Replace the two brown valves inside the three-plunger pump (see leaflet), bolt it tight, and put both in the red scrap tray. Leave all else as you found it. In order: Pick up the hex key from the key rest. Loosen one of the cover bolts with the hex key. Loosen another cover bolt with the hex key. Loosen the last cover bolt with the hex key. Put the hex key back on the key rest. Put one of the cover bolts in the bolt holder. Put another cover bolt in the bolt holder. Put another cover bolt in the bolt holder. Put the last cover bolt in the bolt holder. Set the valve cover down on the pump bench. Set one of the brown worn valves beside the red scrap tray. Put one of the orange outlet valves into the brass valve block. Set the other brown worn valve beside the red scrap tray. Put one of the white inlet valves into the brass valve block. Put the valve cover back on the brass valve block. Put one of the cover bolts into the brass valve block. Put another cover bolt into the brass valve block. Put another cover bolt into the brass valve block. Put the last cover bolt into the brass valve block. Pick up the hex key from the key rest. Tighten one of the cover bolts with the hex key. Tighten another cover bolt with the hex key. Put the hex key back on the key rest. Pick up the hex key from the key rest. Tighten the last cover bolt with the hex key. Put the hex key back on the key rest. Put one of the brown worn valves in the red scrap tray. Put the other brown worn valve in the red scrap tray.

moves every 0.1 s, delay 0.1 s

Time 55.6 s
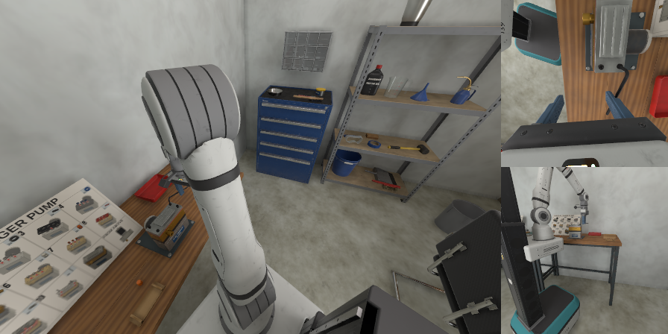C541 R434634362502600501404501527080e477524302 E449540

R451502486500502500500
R461501468500502500500
R473499455500502501500
R491497448500503501500
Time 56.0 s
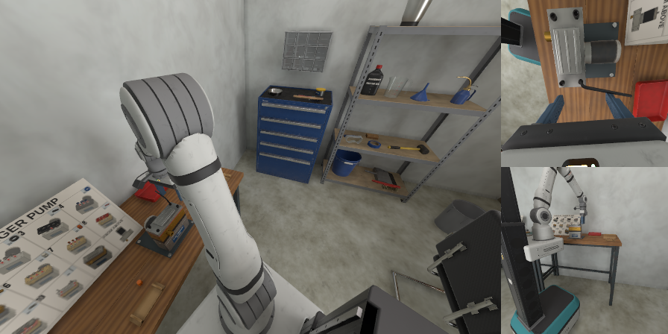C541 R416634354503600501404502529080e471525300 E449540

R509497447500503501500
R528498455500503500500
R542499467500503500500
R550499486499503500500
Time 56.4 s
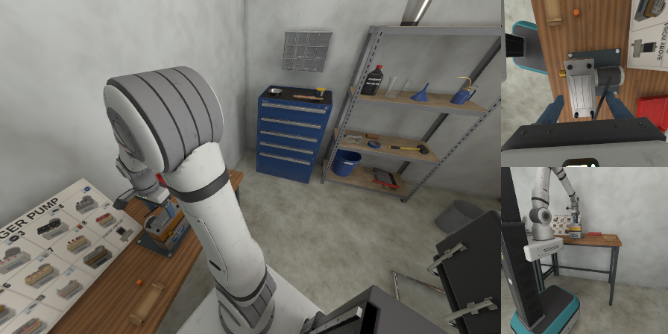C541 R421634335502600502406501533080e481521288 E449540

R553500504499503500500
R547501522499503500500
R536501536500503500500
R519502546500503499500
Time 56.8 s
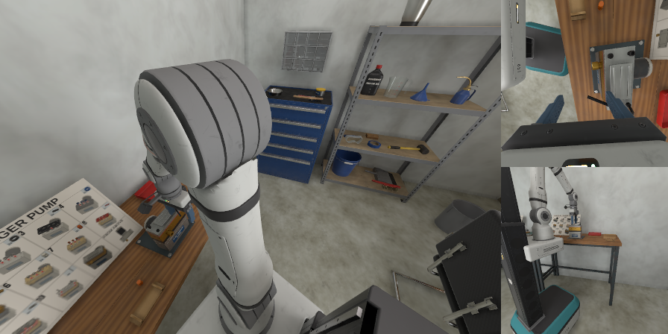C541 R441634338501600501407501537080e489520285 E449540

R502502550500503499500
R480501548500503499500
R463499540501504499500
R451498525501504500500
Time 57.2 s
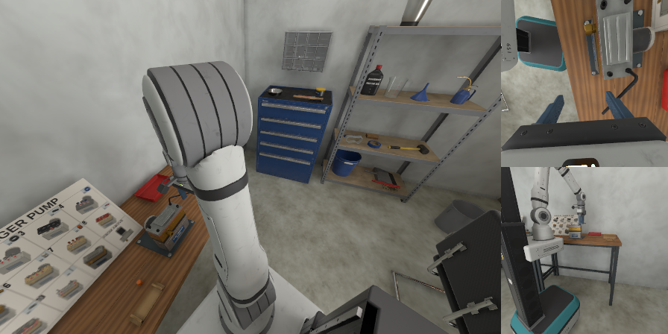C541 R436634358502600501409502542080e480523298 E449540

R446498508501504500500
R449498488500504500500
R456499471500504500500
R472499457500504501500
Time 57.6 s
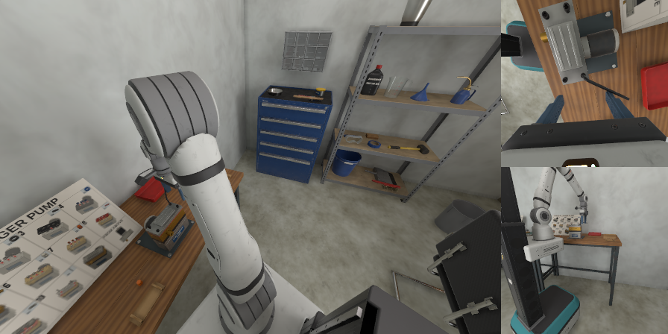C541 R418633357503600501412502547080e471526302 E449540

R488500449500504501500
R508499447500504501500
R524498450500504500500
R540499463500504500500
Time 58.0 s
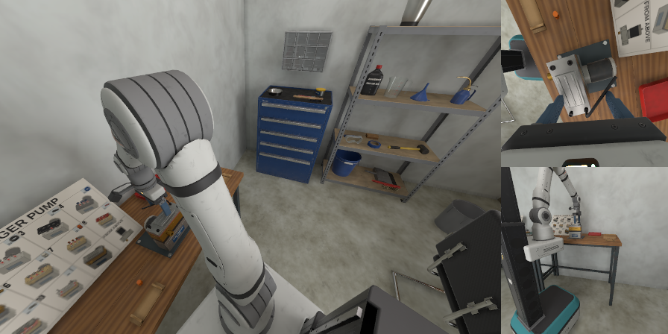C541 R416633338502600502414501552080e477522291 E449540

R549500480499504500500
R551501502499504500500
R547501520499504500500
R537501536500504500500
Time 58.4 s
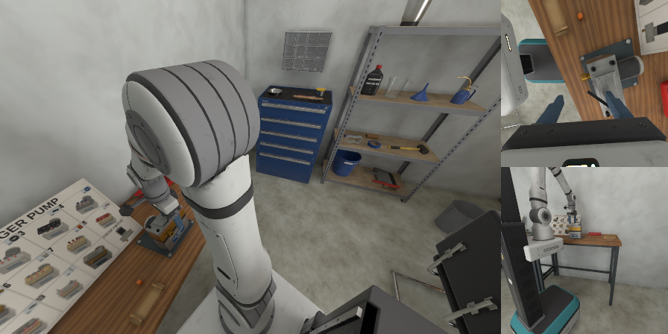C541 R434633332502600501417501556080e489520284 E449540

R525501548500504500500
R504500553500504499500
R485499551500504499500
R467500541500504499500
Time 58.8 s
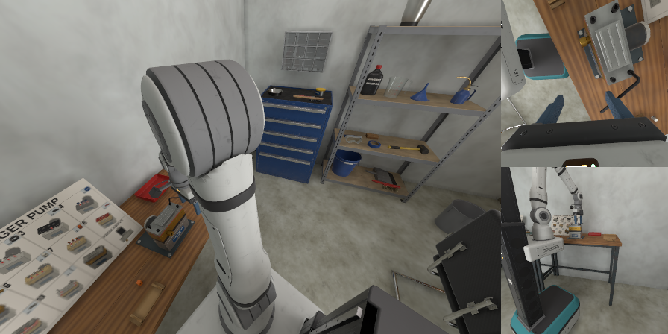C541 R439633353502600500421501561080e483521294 E449540

R458500528501505500500
R450500509501505500500
R447498492501504500500
R453498472500504500500
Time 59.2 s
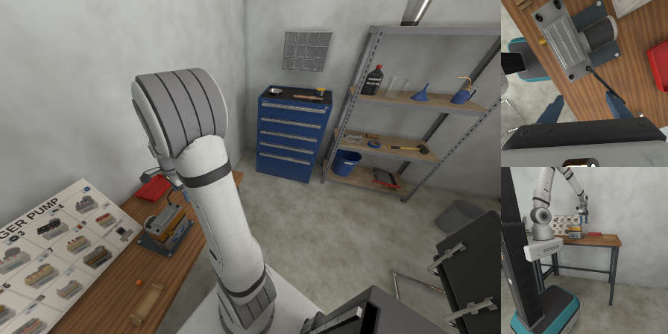C541 R423633359502600500425502566080e473525302 E449540

R464498460500504501500
R481498453500505501500
R495498454500505501500
R506500461500504500500
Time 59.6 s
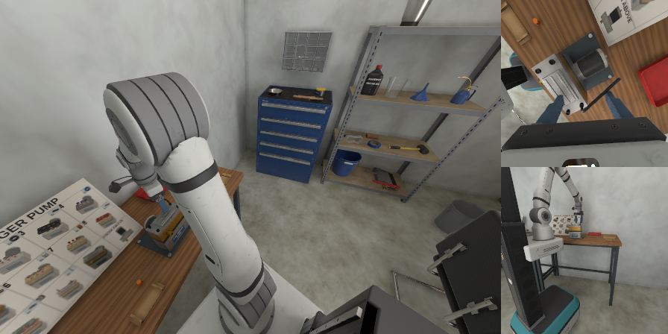C541 R411633343502600501429501571080e472524295 E449540

R511502471500503500500
R508502484499502500500
hold
hold
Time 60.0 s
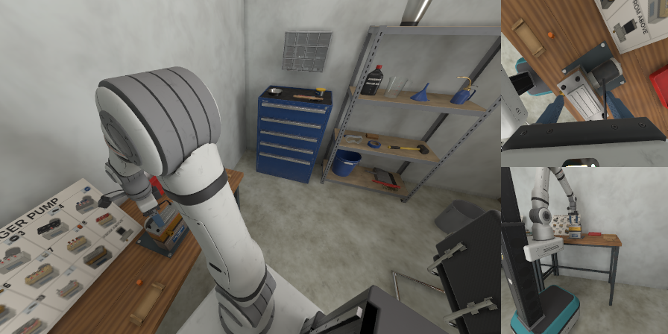C541 R414633333502600501432501573080e475522291 E449540

R500500500
hold
hold
hold
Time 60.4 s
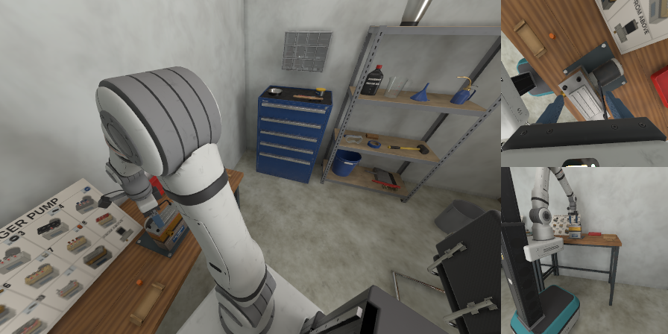C541 R414633333502600500432501573080e475522291 E449540

R504500495500502500500
R510501490500504500500
R518500485500504500500
R526499484500504500500
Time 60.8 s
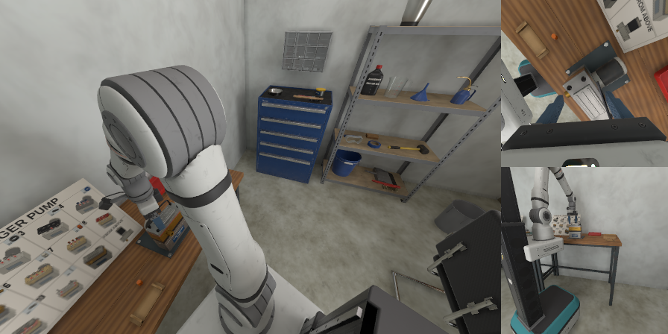C541 R417634330502600500435502576080e479521289 E449540

R537498490500504500500
R546498500500504500500
R547499518500504500500
R541501534500504500500
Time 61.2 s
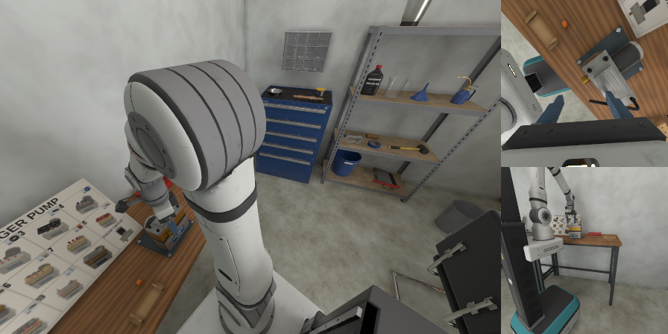C541 R436633332502600500440501580080e489520283 E449540

R526501548500504499500
R509501554500504499500
R487500553501504499500
R469500546501503499500
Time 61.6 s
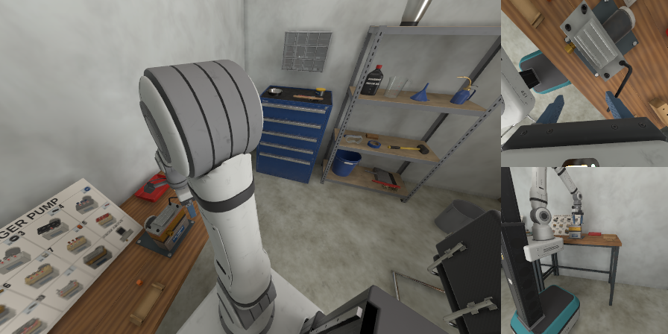C541 R437633351502600500444501583080e484521291 E449540

R454501531501503500500
R446502513500503500500
R445500492500504500500
R449498475501504500500
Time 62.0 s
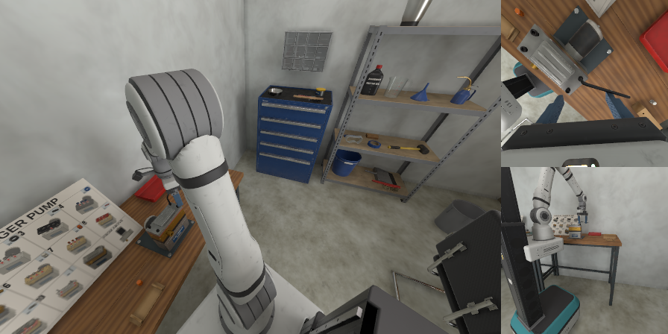C541 R416633354503600499448502586080e472525301 E449540

R462498458501503501500
R478499448500503501500
R499500445500503501500
R517501448500503500500
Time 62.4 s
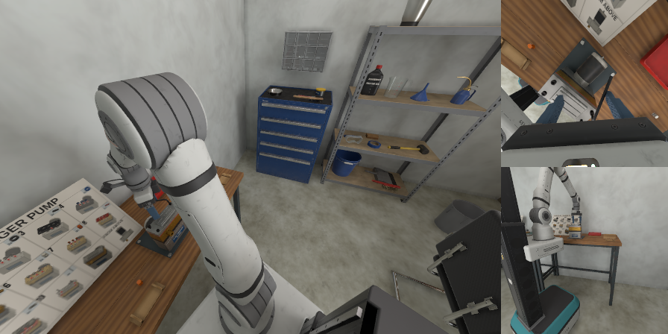C541 R409633337503600500452501588080e472524294 E449540

R536499459499502500500
R548498474499502500500
R554498494499503501500
R553499512
